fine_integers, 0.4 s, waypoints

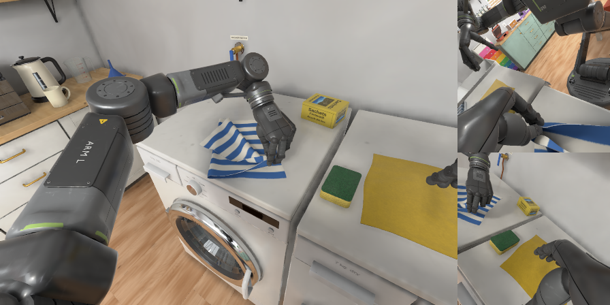R 459 -72 144, 2 20 -98, 94 34 9, 96, tips 15 -13 123, 21 106 124, 4 106 126, -13 107 121, -28 101 104. L 530 238 52, -4 -8 -100, 47 88 -9, 0, tips 14 -40 125, 24 -49 125, 8 -50 127, -10 -43 56, -22 -42 51. Head 36 32. Camera 149 53 425, 59 50 -63, 58 -81 -10
45946,-7224,14354,-17284,-24951,-2659,9600,1511,-1260,12289,2109,10556,12427,391,10629,12557,-1252,10734,12127,-2758,10127,10389,53047,23807,5167,-7512,-30243,1387,0,1425,-4029,12516,2444,-4888,12531,838,-4960,12675,-1000,-4304,5582,-2191,-4162,5082,6335,5524

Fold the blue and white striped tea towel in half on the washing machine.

45938,-7195,14362,-17284,-24958,-2650,9600,1528,-1252,12301,2101,10552,12460,398,10616,12537,-1247,10742,12126,-2769,10377,10249,53328,23335,3323,-7528,-30272,1398,0,1664,-6124,11690,2103,-3975,12156,524,-3820,12005,-1015,-4269,5582,-2144,-4141,5092,6325,5524
